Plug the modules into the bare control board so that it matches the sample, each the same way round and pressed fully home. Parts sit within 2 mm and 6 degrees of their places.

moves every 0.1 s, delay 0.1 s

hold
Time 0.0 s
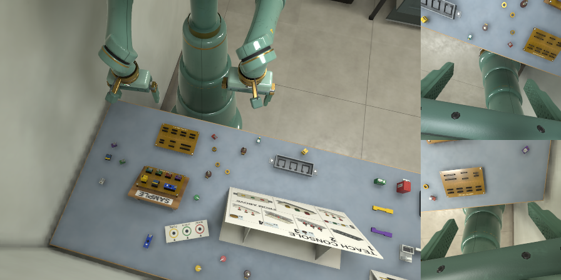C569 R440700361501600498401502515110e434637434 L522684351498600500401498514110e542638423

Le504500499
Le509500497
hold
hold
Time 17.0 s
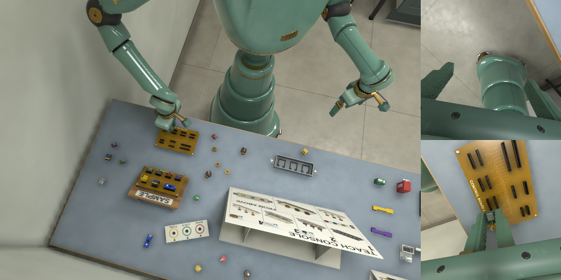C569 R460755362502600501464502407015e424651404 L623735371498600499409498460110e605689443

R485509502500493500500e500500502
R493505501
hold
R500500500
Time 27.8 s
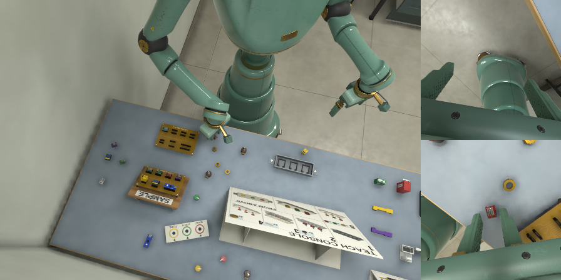C569 R502762354502600500427502432028e452680403 L623735371498600499409498460110e605689443

R500507499
R499505500
hold
hold
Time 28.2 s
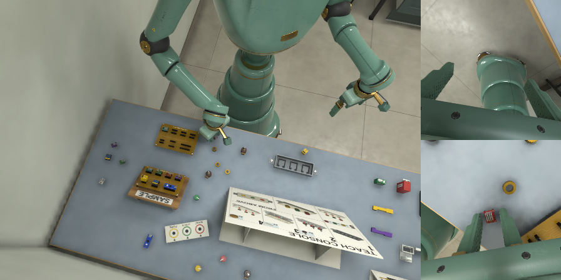C569 R502765354502600500427502432028e453681402 L623735371498600499409498460110e605689443

hold
R500500500
R501500500
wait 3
R500500500500500500497
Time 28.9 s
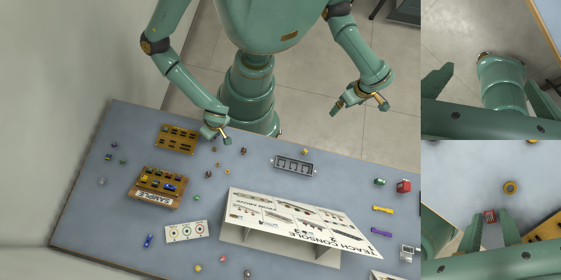C569 R502765354502600500427501432028e453681402 L623735371498600499409498460110e605689443

hold
R500499500500500500497
hold
R500500500500500500497
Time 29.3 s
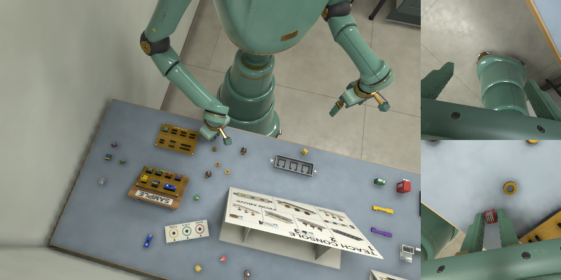C569 R502765354502600500427502432022e453681402 L623735371498600499409498460110e605689443

hold
R500500501500500500497
hold
R500499500500500500497
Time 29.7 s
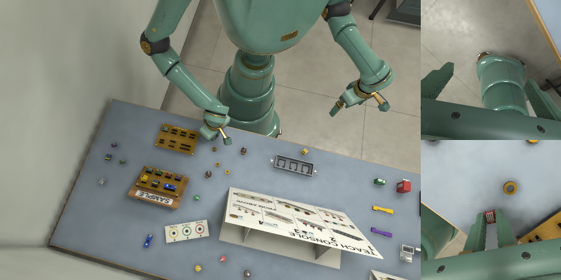C569 R502765354502600500427502432016e453681402 L623735371498600499409498460110e605689443

hold
hold
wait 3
R499496500500500500492
R498490500500500500492
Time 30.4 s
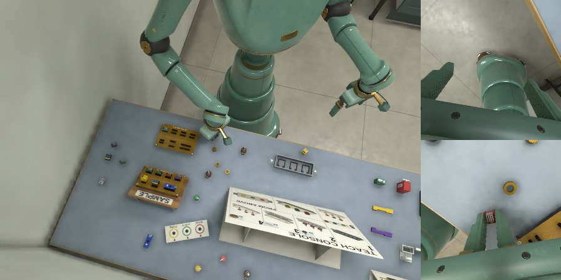C569 R502765354502600500427502432015e453681402 L623735371498600499409498460110e605689443

R496484500500498500492
R492480501501496500500
R485480501501492499500
R478483501501489499500
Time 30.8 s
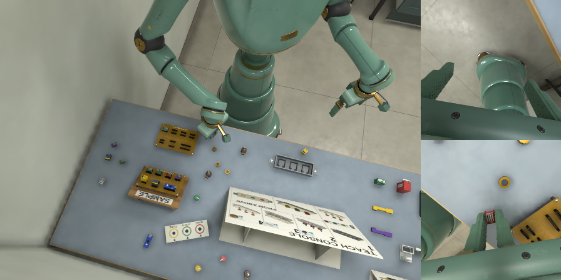C569 R499758354503600500430502429015e449678402 L623735371498600499409498460110e605689443

R473490502501486500500
R471496502500485500500e478481500
R469499502500484500500
R468500503500484500500
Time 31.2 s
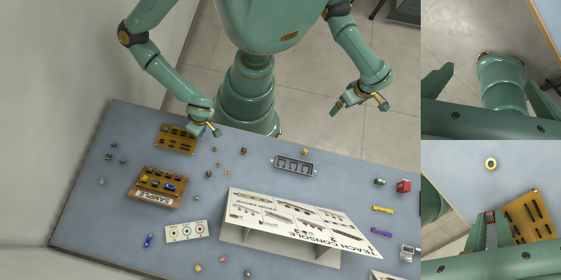C569 R488754355503600501446503416015e439670401 L623735371498600499409498460110e605689443

R468501503500485500500
R470502502500485500500
R476506502501488500500
R483509502501491500500
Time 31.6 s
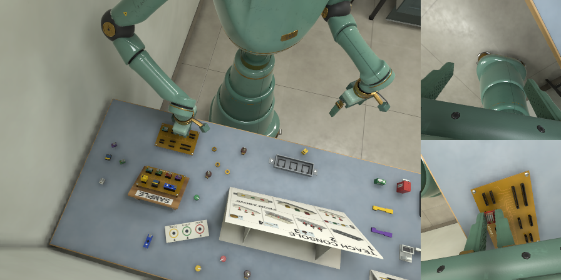C569 R475755357503600502467503406015e431661400 L623735371498600499409498460110e605689443

R490509501500495500500
R496508500500498500500
hold
R500501500
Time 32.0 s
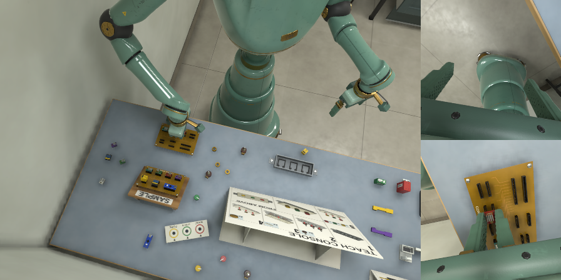C569 R471759357503600503473504404015e430660400 L623735371498600499409498460110e605689443

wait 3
R501500501
R502500501500499500500
R502501501
R501501500
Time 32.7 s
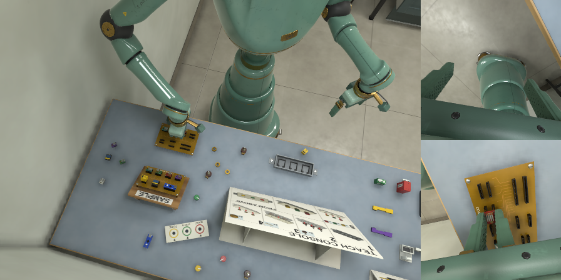C569 R471759357503600503473504404015e430660400 L623735371498600499409498460110e605689443

hold
R500500500
R500501501
R500502501
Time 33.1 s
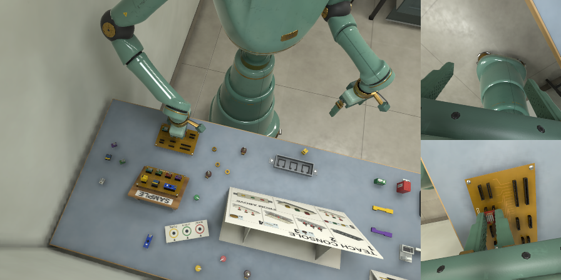C569 R472759357503600503473504404015e430661400 L623735371498600499409498460110e605689443

R499502500
R499502500
R499502500
hold
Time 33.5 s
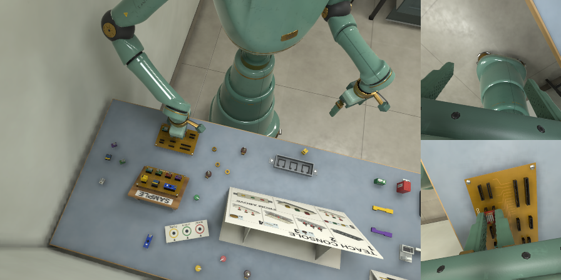C569 R472760357503600503473504404015e431661400 L623735371498600499409498460110e605689443

R500500500
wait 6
R500502500
R500504500
R499505500
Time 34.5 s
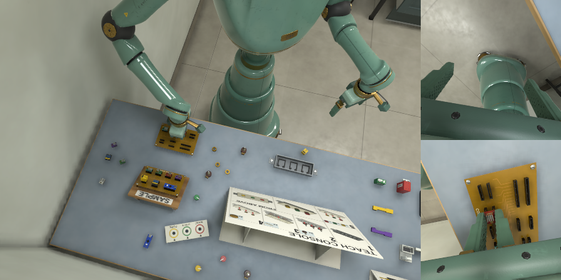C569 R472760357503600503473504404015e431661400 L623735371498600499409498460110e605689443

R499505500
hold
R500504500
R500504500
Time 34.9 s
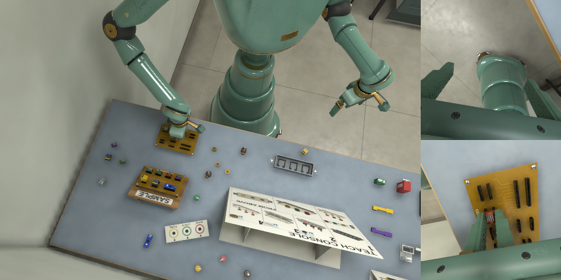C569 R472761357503600503474504404015e431662400 L623735371498600499409498460110e605689443

R500505500
hold
hold
R500506500
hold
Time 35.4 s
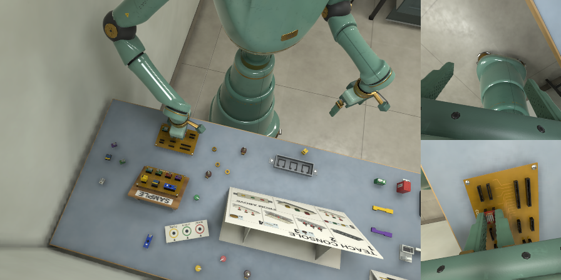C569 R472761357503600503474504404015e431662400 L623735371498600499409498460110e605689443

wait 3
R499504500
R499502500
R500501500
R500500500
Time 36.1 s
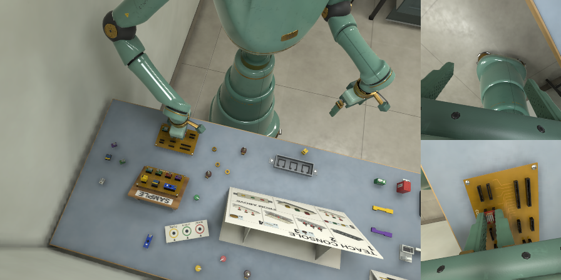C569 R472761357503600503474504404015e431662400 L623735371498600499409498460110e605689443

R500499500
hold
hold
R499499500500500500515
R499499500500500500513
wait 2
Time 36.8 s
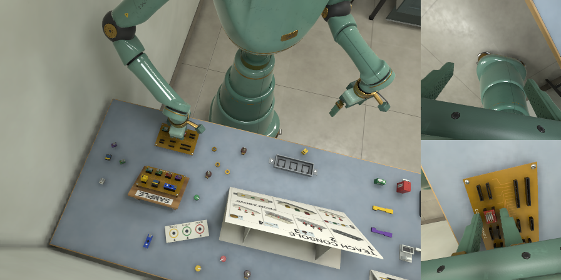C569 R471761357503600503474504404028e431662400 L623735371498600499409498460110e605689443

hold
hold
R501493500
R502486500
R507478499500499500500
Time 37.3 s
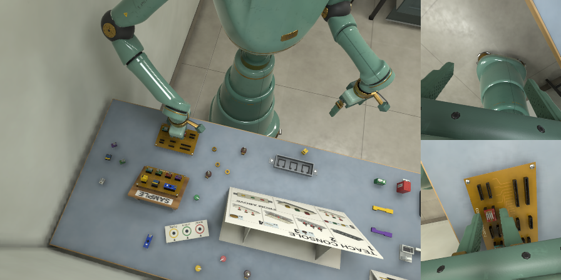C569 R472759357503600503473504404028e431661400 L623735371498600499409498460110e605689443

R513474499500497500500
R522474496500495500500
R531478494500494500500
R538484493500492500500
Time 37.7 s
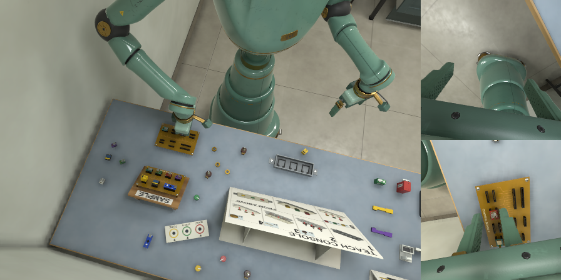C569 R479749356503600503479503402028e428657397 L623735371498600499409498460110e605689443

R542491493500490500500
R544495493500490500500
R544497494500490500500e530528491
R546498494500490500500e533527491
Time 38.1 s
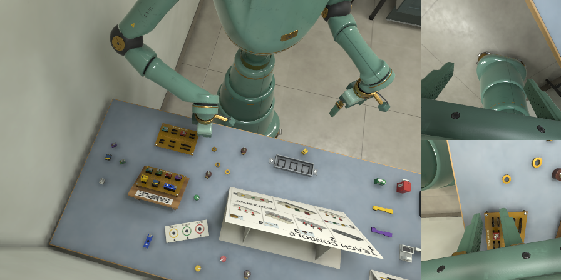C569 R497745353502600503492503400028e436665392 L623735371499600499409498460110e605689443

R547498493500490500500e536524488
R547498493500489500500e536520487
R545498494500489499500e536518487
R544499494500490499500
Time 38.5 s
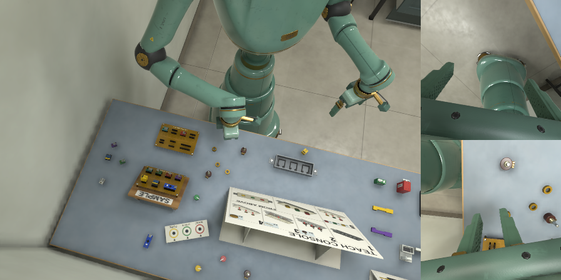C569 R516744351501600504509503400028e452676387 L623735371498600499409498460110e605689443

R543500493499490500500
R544499492499490500500
R544498492500490500500
R544497492500490499500
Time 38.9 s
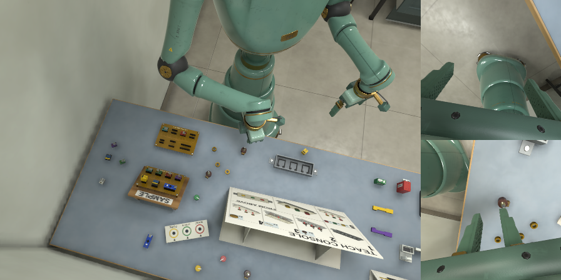C569 R535744347501600503523503403028e468682381 L623735371498600499409498460110e605689443

R544495492499490499500
R544495493499490500500
R545496493499489500500
R545496493500489499500
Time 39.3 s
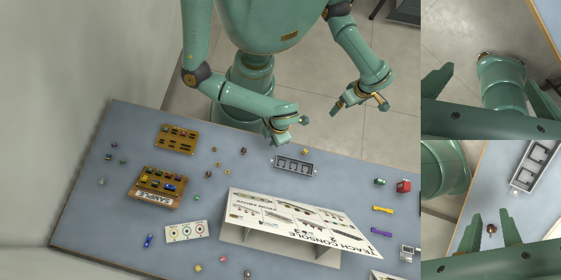C569 R554743344500600503538503407028e486682375 L623735371499600499409498460110e605689443

R545496494500490499500
R544498494499490499500
R542499493499490499500
R540497493499490499500
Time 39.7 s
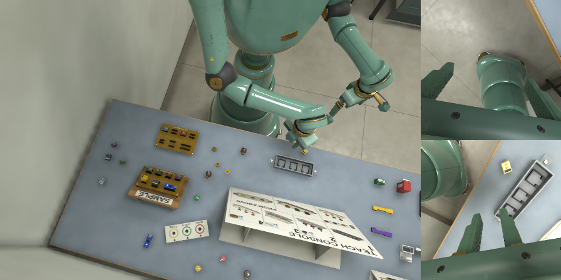C569 R573742341500600503552502415028e504679370 L623735371499600499409498460110e605689443

R536496494500492499500
R527497496500494499500
R518498498499496500500
R508498500
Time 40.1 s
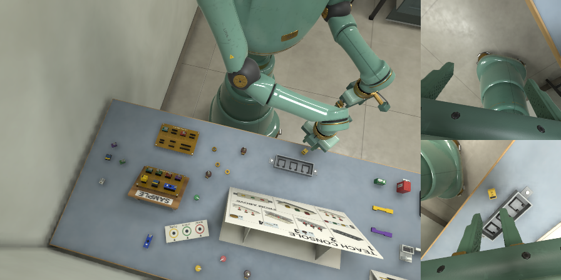C569 R586741339500600503561502421028e520672368 L623735371498600499409498460110e605689443

R502499501
R500500500500500499500
hold
hold
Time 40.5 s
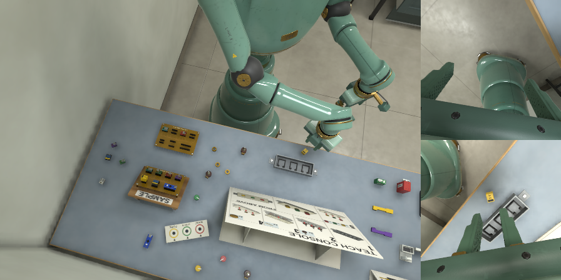C569 R588741339501600503562502422028e522671368 L623735371498600499409498460110e605689443

R500500501 L500500500
R499505502e500507504 L500505500e500505500
R499514502e501517506 L500513501e500513500
R500522501e502524505 L500521501e501520501
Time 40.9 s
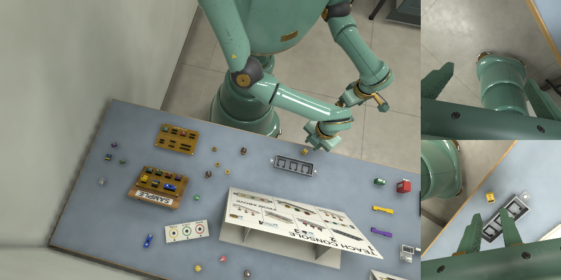C569 R588743340501600503562502422028e522672368 L623737371498600499409498460110e605690443

R500525500e503525504 L500525500e501523501
R500525500e502524504 L500525500e501522500
R500522501e502524504 L499521500e501521500
R500516501e500525503 L499516500e499521499
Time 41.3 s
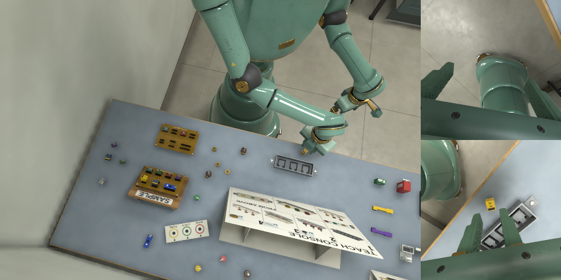C569 R588753340501600503562502422028e523682370 L623747371498600500409498460110e605699443

R500508500e500520503 L500508500e497516498
hold
hold
hold
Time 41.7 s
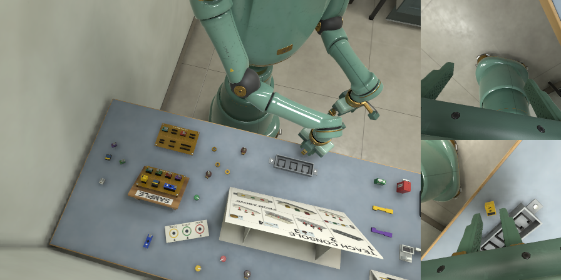C569 R588756340501600503562502422028e523690371 L623750371498600499409498460110e604705443

hold
R500501500
R500503500
R500505501
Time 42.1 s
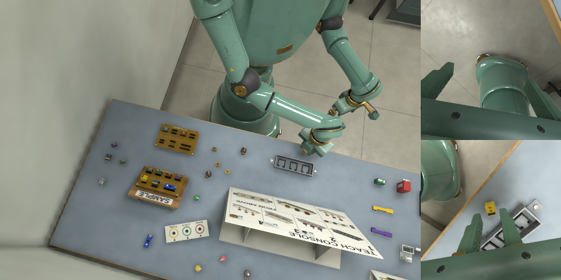C569 R588757340501600503562502422028e523690371 L623751371498600499409498460110e604705443

R501507501
R500510501
R500511501
R500511501
